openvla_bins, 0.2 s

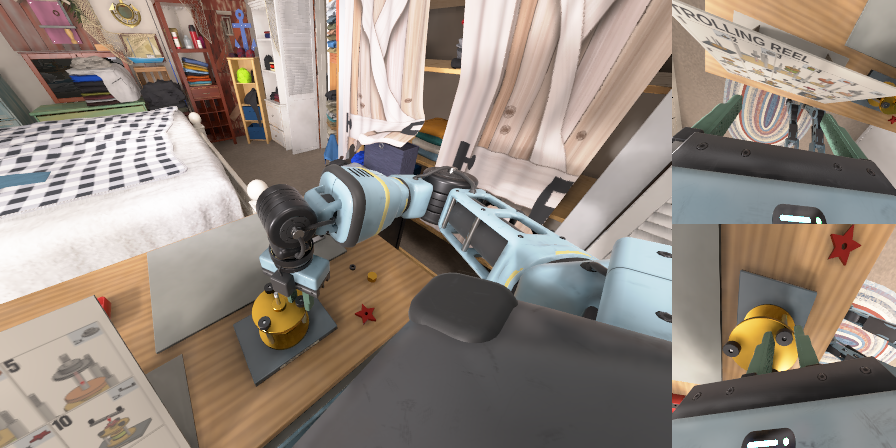R -70 150 445, 0 77 63, 90 28 -34, 29. L -426 149 80, 0 78 63, 75 -42 52, 110. Base. Head -42 39. Camera 503, 0 -78 -63

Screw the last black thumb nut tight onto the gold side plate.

128 128 128 128 60 73 85 128 128 128 128 128 128 255 128 128 128 128 128
